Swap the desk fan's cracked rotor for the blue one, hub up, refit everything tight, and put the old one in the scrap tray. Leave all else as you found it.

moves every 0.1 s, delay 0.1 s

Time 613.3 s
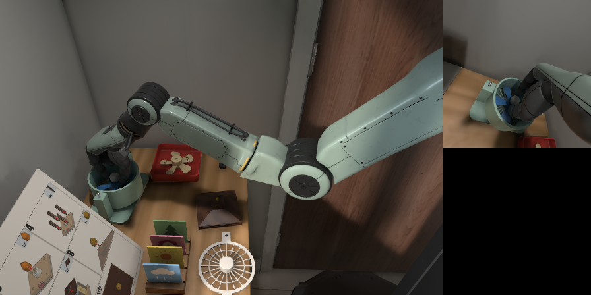C541 R430648393498600499404499528015t519532648i520581650m508552590r487548580e539614364

R500500501500467500500
R500499500499466500500
R499499500499467500500
R500500500500468500500
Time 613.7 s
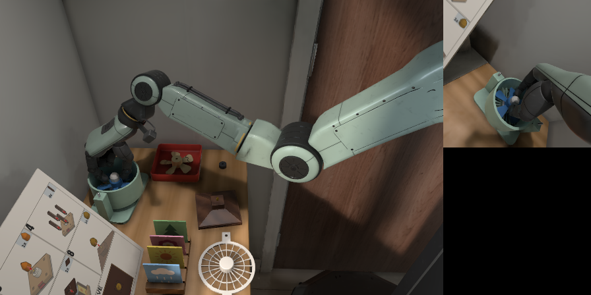C541 R430648394499600499402499478015t519532648i520581650m508552590r487548580e536610372

R501500500500470500500
R500500500499472500500
R500500500499476499500
R500499501500480498500
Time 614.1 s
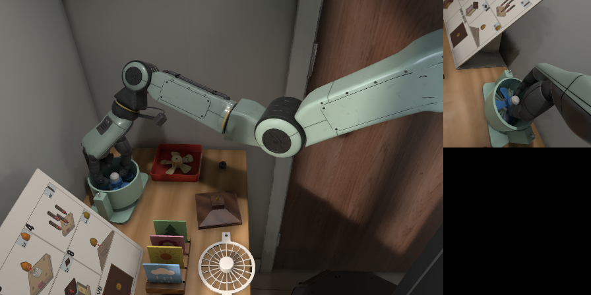C541 R429648394499600499422499438015t519532648i520581650m508552590r487548580e529600380

R500499500501486498500
R500499500500494499500
hold
hold
